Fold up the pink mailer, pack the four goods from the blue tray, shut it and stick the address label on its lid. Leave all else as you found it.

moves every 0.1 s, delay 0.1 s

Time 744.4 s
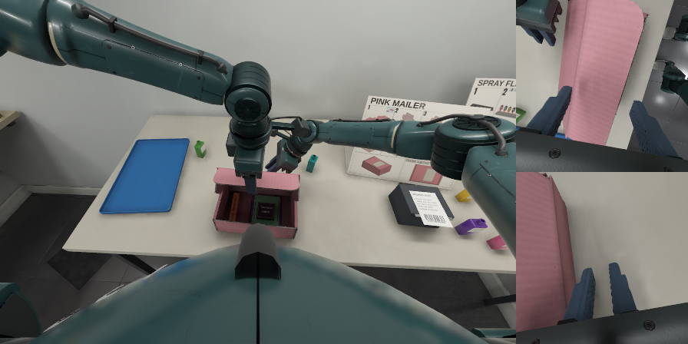C550 R509636364446584508510497599018e583558308 L499593324502599513488514402070e428513309 E500550

L501498516
L501501510499500500500
hold
L500500501
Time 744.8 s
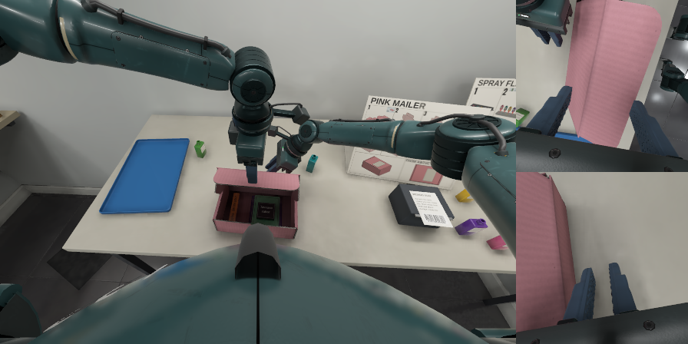C550 R509636364446584508510497599018e583558308 L499592329501599510488510401070e428514310 E500550

hold
L500501501
L501507506499500500500
L502512511498500500500
L502511508
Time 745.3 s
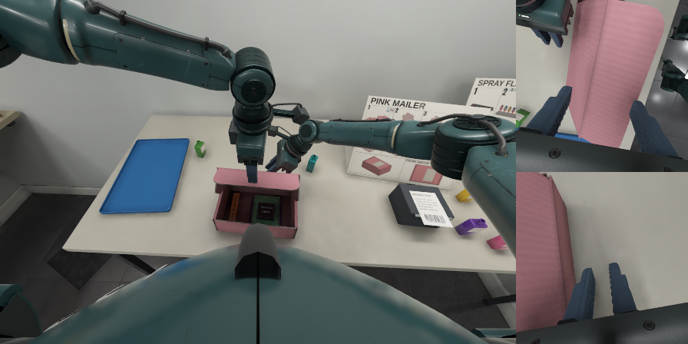C550 R509636364446584508510497599018e583558308 L499592330501599510487510401070e429515311 E500550

L501509501
L499511493
L498516486
L498522483e502505502
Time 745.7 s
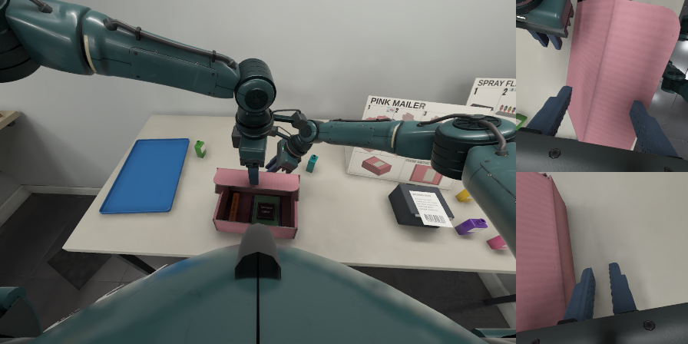C550 R509636364446584508510497599018e583558308 L500597331501600508487509401070e430518312 E500550

R500500499 L499525484e505507503
R500500496500501500500 L499524487e504509503
R500500492 L499522491e503510503
R499500490500502500500 L499520496e504510503
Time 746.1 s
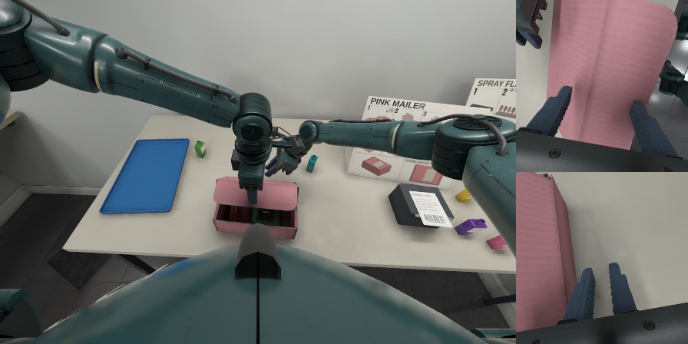C550 R509637363446584508510497599018e584557308 L499608325501600509488509401070e431521313 E500550

R499499488500503500500 L500519499
R500500488 L500517502502500500500
R500500491500502500500 L500515502504500499500
R499501494 L500513504504500499500
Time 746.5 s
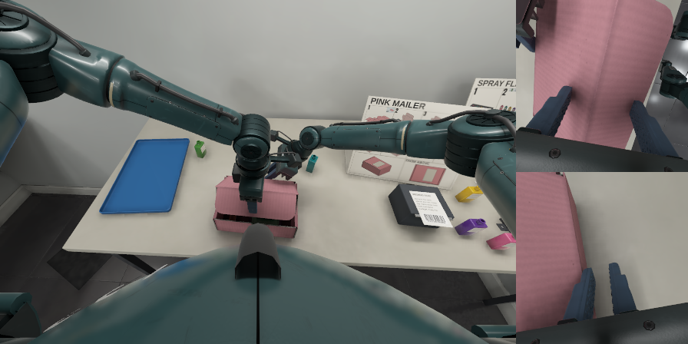C550 R509636359447584510513497599018e587555308 L499615324501600509488509401070e432525314 E500550

L500512506503500500500
L501511508500500500500
L501509509498500500500
L501507508497499500500
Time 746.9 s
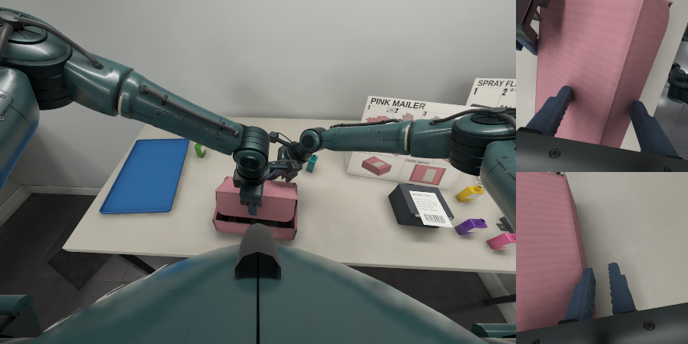C550 R509636357447584511515497599018e588554308 L499621326502599512487512402071e433529315 E500550

L500506506498499501500
L500504504499500501500
hold
hold
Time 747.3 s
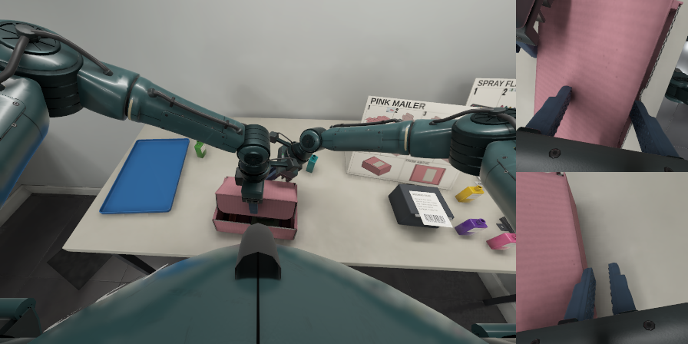C550 R509636357447584511515497599018e588554308 L499623328501600509488509401071e434531315 E500550

L499503501501501499500
L499506500502501499500
L498509498506501500500
L498511496510500500500e506495500
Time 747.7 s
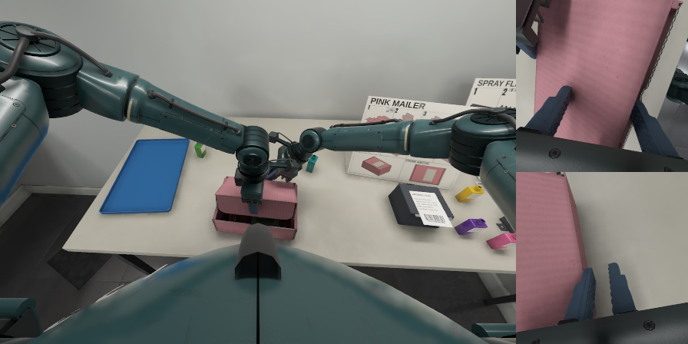C550 R509636357447584511515497599018e588554308 L499624328502599510487510401071e434531315 E500550

L498511496511500499500
L499510497508500499500
L499508498499500500500
L500507500492500501500
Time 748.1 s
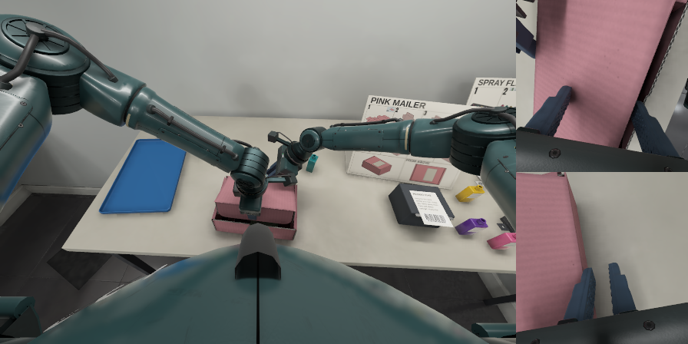C550 R509636357447584511515497599018e588554308 L499627326503597523487524404071e436530315 E500550

L500505501492500500500
hold
hold
L499503498497500501539
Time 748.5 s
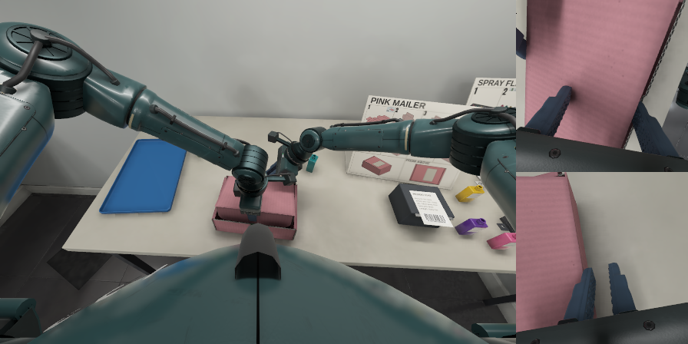C550 R509636357447584511515497599018e588554308 L499629326503598518486518403071e436532316 E500550

L498503494496500501500
L498504492
L499504491498501500500
L499505492
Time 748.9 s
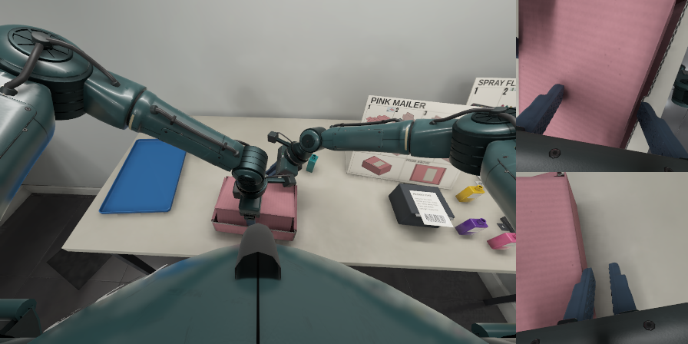C550 R509636357447584510515497599018e588554307 L498630323502599515486515402093e435532315 E500550

L499506493
L499508496e503502501
L499510496
L499510497
